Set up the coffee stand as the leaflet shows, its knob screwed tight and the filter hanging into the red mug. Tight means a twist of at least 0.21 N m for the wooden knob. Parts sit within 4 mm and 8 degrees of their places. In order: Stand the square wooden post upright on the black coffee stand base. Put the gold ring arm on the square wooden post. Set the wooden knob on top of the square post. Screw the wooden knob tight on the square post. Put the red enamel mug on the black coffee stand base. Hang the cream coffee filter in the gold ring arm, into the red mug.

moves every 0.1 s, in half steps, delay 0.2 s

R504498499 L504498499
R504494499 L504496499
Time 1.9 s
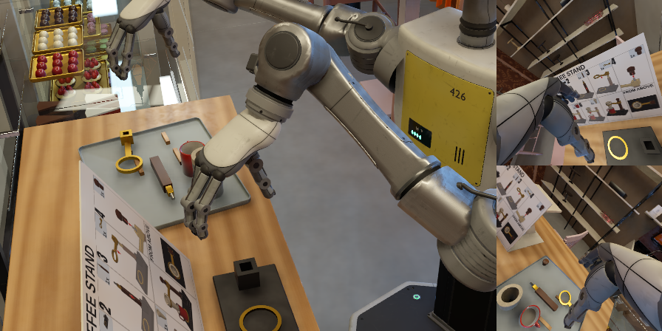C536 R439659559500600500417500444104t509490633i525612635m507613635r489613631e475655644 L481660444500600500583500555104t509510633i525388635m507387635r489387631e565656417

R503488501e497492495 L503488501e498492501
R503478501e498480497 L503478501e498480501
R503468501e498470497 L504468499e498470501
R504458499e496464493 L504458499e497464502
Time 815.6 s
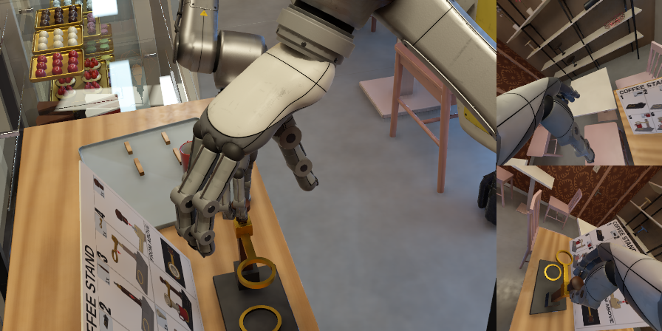C536 R483680471500600500473500404028t515528634i526573635m507572635r489544571e485583568 L491603375500600500583500556104t509510633i525388635m507387635r489387631e575600347

Rt500503499i499500500m499499500
Rt501513497i499497499m499496498r500500498
Rt502522494i499493498m499492497r500500497
Rt502523493i499491497m500490496r500500497
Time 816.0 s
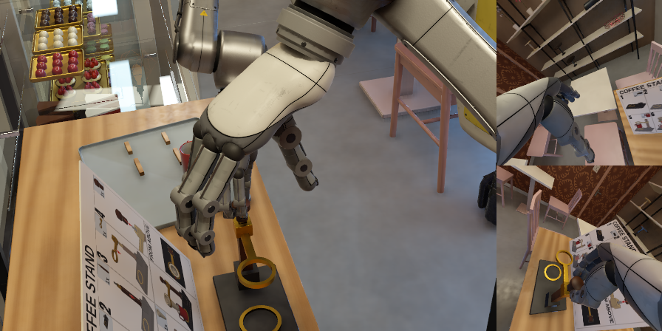C536 R483680471500600500473500404026t515529634i525571635m507570635r489544571e485583568 L491603374500600500583500556104t509510633i525388635m507387635r489387631e575600347

Rt501515496i499493498m500492497r500500497
Rt500514496r500500497
Rt500514496r500500497
Rt500514496r500500497
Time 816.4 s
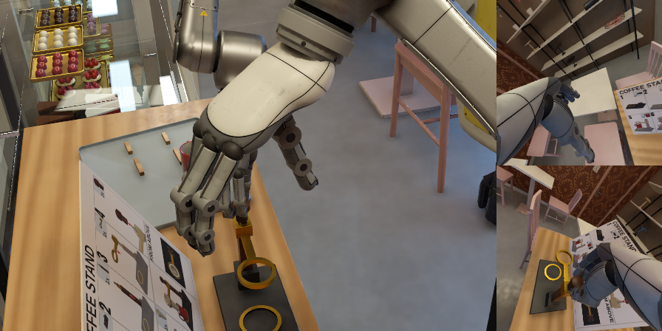C536 R483680471500600500473500404022t516532634i525570634m507570635r489544567e485583568 L491603375500600500583500556104t509510633i525388635m507387635r489387631e575600347

Rt500515496r500501497
Rt500507498i500497499m500496499r500500499
Rt500501500i500500501m500499500r500500502
Rt500499500i500501500m500501500
hold
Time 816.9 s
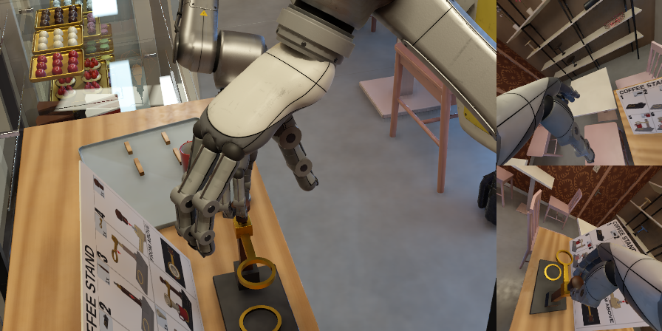C536 R483680471500600500473500404023t515531634i525570635m507570635r489544563e485583568 L491603375500600500583500556104t509510633i525388635m507387635r489387631e575600347

Rt500500499i500501500m500501500
Rt500500499i500502500m500502500
Rt500497500i500504500m500504500
Ri500502500
Ri500501500
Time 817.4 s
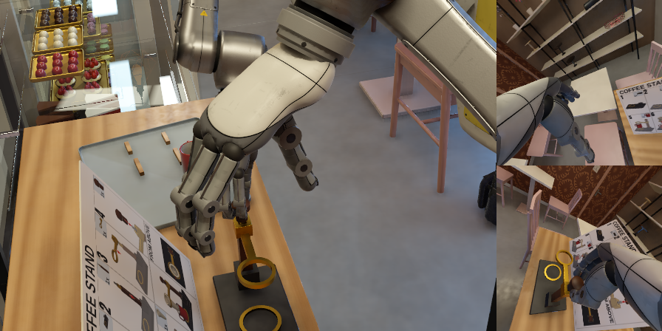C536 R483680471500600500473500404029t515528633i525573635m507573635r489544566e485583568 L491603374500600500583500556104t509510633i525388635m507387635r489387631e575600347

Rt500498500i500501500m500502500r500499502
Ri500502500r500499504
Rr500499504
Rr500500503
Rr500500502
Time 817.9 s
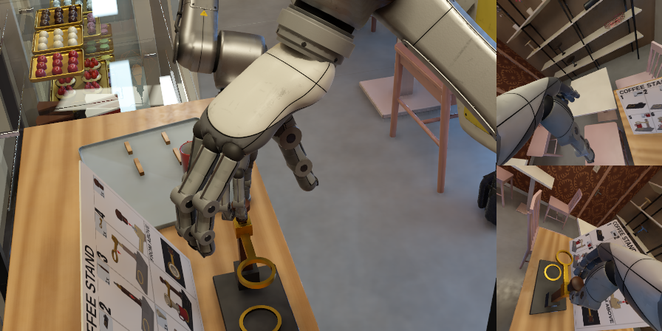C536 R483680471500600500473500404034t514525634i525575635m507576635r489543568e485583568 L491603374500600500583500556104t509510633i525388635m507387635r489387631e575600347

Rt500502501i500498501m500497501
Rt500503501i500497501m500496501
Rt501504500i500496500m500495500
Rt501505500i500494500m500495500
Rt500503499i500497499m500498499
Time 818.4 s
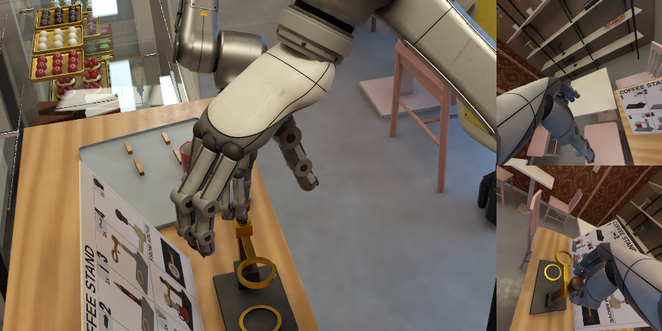C536 R483680471500600500473500404030t515527634i525574636m507573636r489543571e485583568 L491603374500600500583500556104t509510633i525388635m507387635r489387631e575600347

Rt501510498i500495499m500496498r500501498
Rt502519494i499492497m500492496r500500497
Rt502523493i499490497m500490496r500500497
Rt502522493r500500497
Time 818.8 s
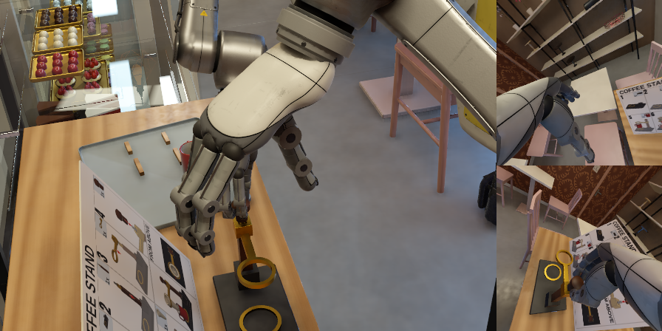C536 R483680471500600500473500404023t515531634i526569635m507570635r489544569e485583568 L491603375500600500583500556104t509510633i525388635m507387635r489387631e575600347

Rt502522493i498489497m499489496r500500497
Rt502522493r500500497
Rt502521493i498490497r500500497
Rt501520494i499491497m500491497r500501497
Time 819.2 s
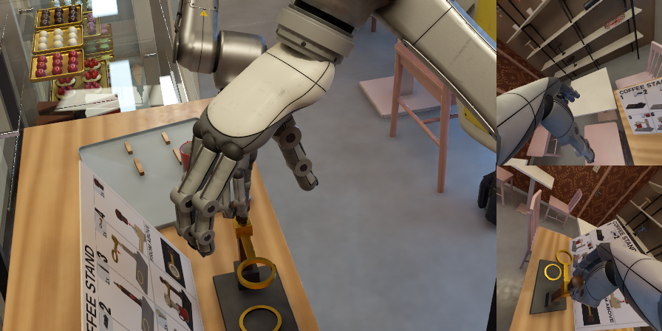C536 R483680471500600500473500404022t515531634i525569635m506569635r489543566e485583568 L491603375500600500583500556104t509510633i525388635m507387635r489387631e575600347

Rt501510498i499495499m500496499r500500499
Rt500501500i500500501m501500500r500500502
Rt500499500i500501500m500501500
hold
Rt500500499i500501499m500501499
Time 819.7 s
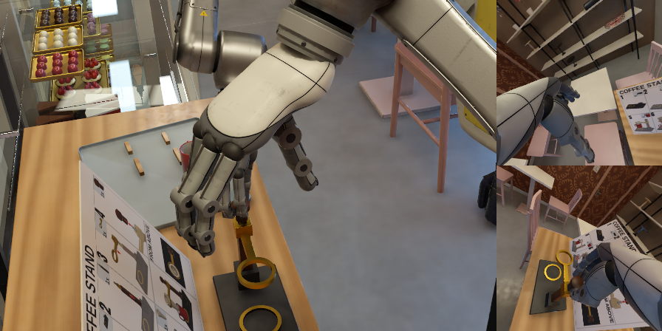C536 R483680471500600500473500404024t515530634i525570636m507570635r489544565e485583568 L491603375500600500583500556104t509510633i525388635m507387635r489387631e575600347

Rt500500499i500502500
Rt499496500i500505500m500505500
Rt499495500i500505500r500499503
Rt499496500i500504500r500500504
Rt500499500m500502500r500500504
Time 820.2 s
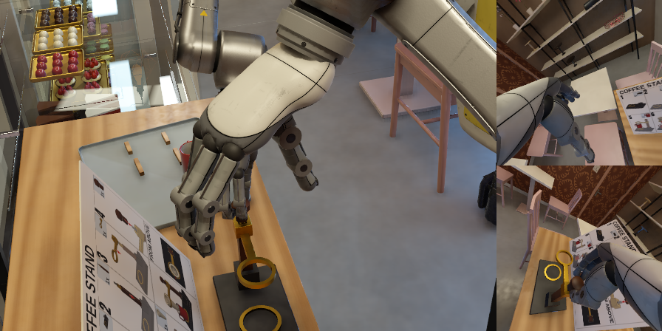C536 R483680471500600500473500404033t515526634i526574635m506575635r489544566e485583568 L491603374500600500583500556104t509510633i525388635m507387635r489387631e575600347

Rr500500503
hold
hold
hold
Rt500503500i500498500m500498500
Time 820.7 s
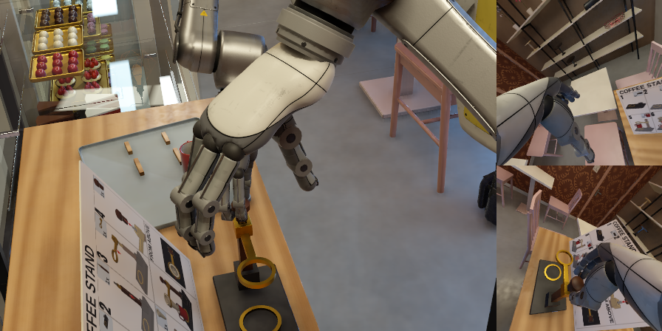C536 R483680471500600500473500404035t514525634i526576635m506576635r489543571e485583568 L491603374500600500583500556104t509510633i525388635m507387635r489387631e575600347

Rt501504500i500496500m500496500
hold
Rt500503500i500496500m500496500
Rt500503500i500496500m500496500
hold
Rt500503500i500499500m500499500
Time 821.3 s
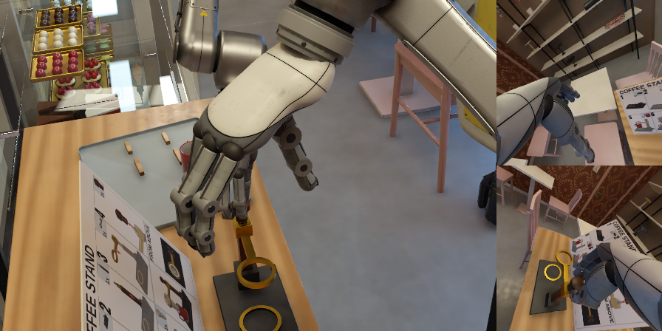C536 R483680471500600500473500404027t515529634i526571635m506572635r489543571e485583568 L491603375500600500583500556104t509510633i525388635m507387635r489387631e575600347

Rt501512497i499496499m500496498r500501498
Rt502521493i499492497m500492496r500500497
Rt502522493i499491497m500491496r500500497
Rt502522493i498489497m500489497r500500497
Rt502521493r500500497
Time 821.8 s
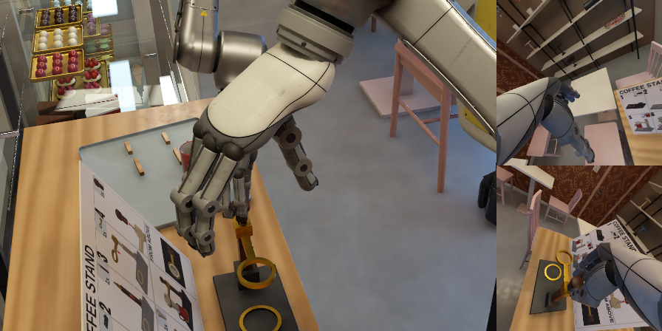C536 R483680471500600500473500404022t516532633i526569635m506570634r489544569e485583568 L491603375500600500583500556104t509510633i525388635m507387635r489387631e575600347

Rt502522493i498489497m500489496r500500497
Rt501521493m500490496r500500497
Rt501519494i499491497m500492496r500501497
Rt501510498i499496499m500496499r500500499
